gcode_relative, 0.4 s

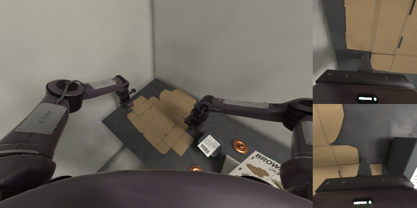R 421 -234 29, 0 0 -100, -71 -71 0, 0. L 600 217 23, 0 -1 -100, -71 -70 1, 0. Base. Head 0 53. Camera 132 -1 712, 60 0 -80, 0 -100 0

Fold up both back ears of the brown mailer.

T1 G91 G1 X1.6 Y-0.3 Z-0.9 A0.0 B0.0 C0.0 S0.4
T2 G91 G1 X-0.4 Y0.8 Z1.2 A0.0 B0.0 C0.0 S0.4
